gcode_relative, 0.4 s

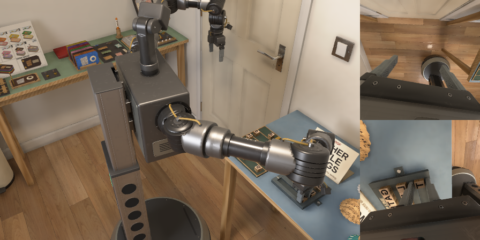R 497 -416 27, 0 0 -100, -98 -19 0, 31. L 524 426 225, 0 0 -100, 0 -100 0, 110. Base. Camera -189 -1001 1070, 25 73 -63, 93 -36 -4

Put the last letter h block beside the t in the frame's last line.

T1 G91 G1 X0.2 Y25.2 Z33.1 A0.0 B-0.1 C0.6 S30.9
